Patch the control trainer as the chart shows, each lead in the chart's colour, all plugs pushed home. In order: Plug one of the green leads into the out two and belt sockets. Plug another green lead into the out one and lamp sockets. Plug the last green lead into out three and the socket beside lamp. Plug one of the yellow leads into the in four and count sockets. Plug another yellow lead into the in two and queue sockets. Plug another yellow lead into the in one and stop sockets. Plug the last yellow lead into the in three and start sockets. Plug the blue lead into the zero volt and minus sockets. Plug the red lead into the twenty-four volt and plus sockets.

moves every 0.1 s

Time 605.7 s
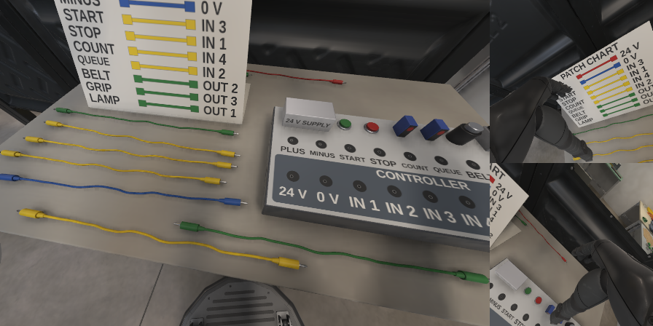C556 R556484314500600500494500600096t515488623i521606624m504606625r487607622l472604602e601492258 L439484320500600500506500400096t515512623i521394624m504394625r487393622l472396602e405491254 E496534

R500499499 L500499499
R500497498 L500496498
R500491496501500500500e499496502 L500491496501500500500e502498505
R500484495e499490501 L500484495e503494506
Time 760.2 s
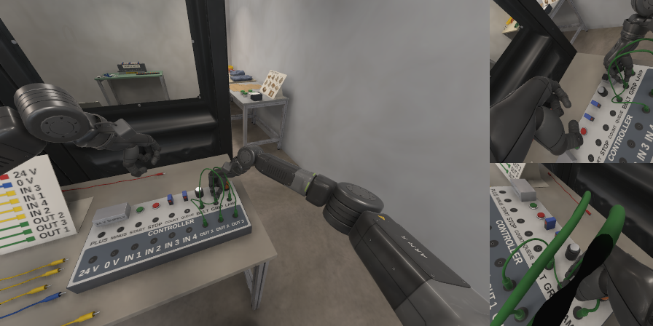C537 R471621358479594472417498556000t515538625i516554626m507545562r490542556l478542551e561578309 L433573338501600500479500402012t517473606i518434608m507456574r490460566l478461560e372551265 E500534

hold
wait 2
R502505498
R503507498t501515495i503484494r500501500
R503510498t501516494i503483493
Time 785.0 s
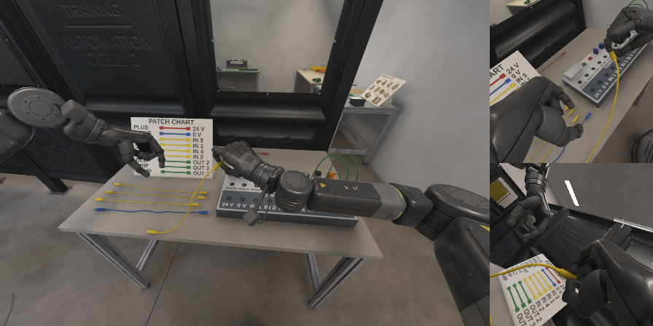C537 R481569344438551560451415521000t517535606i519556608m506545563r490543556l478542551e600569298 L437570336529594482448500415017t515475624i515431625m506456574r490460566l479461560e371554264 E500534

R501451504523484514500
R501452504523484514500
R500457502523484515500
R500461501523484515500
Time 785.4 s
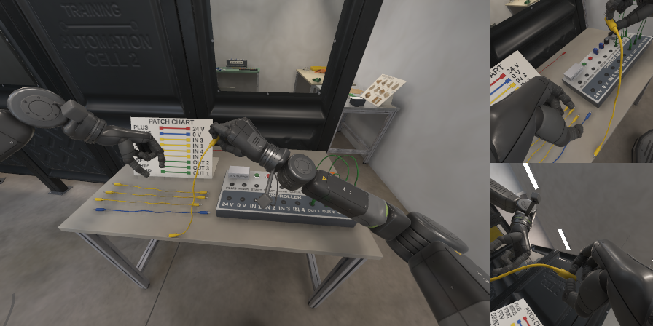C537 R480550345419520555466407483000t517535606i519556608m506545563r490543556l478542551e596587295 L437570336529594482448500415017t515475624i515431625m506456574r490460566l479461560e370554264 E500534

R501467502522485514500
R501470502522485514500
R500473500523484514500
R500476498523484514500
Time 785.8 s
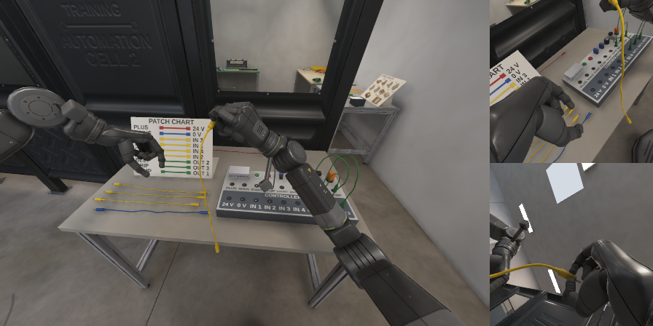C537 R479539345409494542486412455000t517535606i519556608m506545563r490543556l478542551e571607293 L437570336529594482448500415017t515475624i515431625m506456574r490460566l479461560e371554264 E500534

R501479497521485513500
R501481497518487511500
R501484497512491507500
R500485498
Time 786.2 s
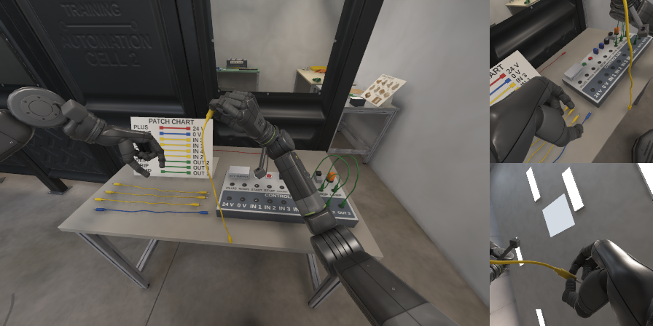C537 R479531344406472521508425434000t517535606i519556608m506545563r490543556l478542551e557603297 L437570336529594482448500415017t515475624i515431625m506456574r490460566l479461560e371554264 E500534

R501487498e503490506
R501487498e508491506
R504486499499502500500e508493504
R506483501498504501500
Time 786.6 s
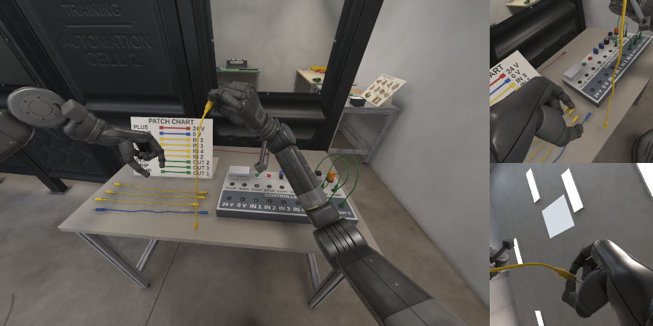C537 R480526344407472522507425435000t517535606i519556608m506545563r490543556l478542551e558600300 L437570336529594482448500415017t515475624i515431625m506456574r490460566l479461560e371554264 E500534

R510481504498506502500t503515492
R514480507498507502500
R520484510497508502500
R524487513497509503500
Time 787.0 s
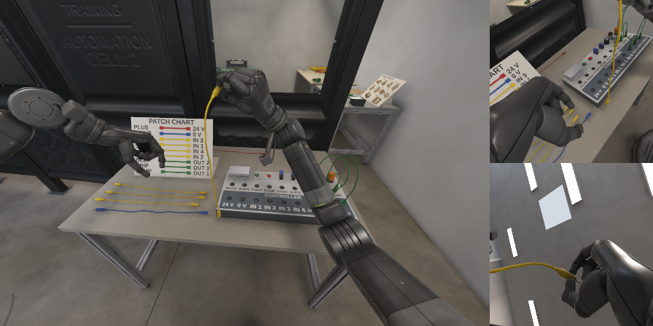C537 R484520347409471530504423436000t518535606i519556608m506545563r490543556l478542551e561598300 L437571336529594482448500415017t515475624i515431625m506456574r490460566l479461560e371554264 E500534

R528488515497510503500
R530485516497510503500
R534483519496510503500
R537484521496510503500
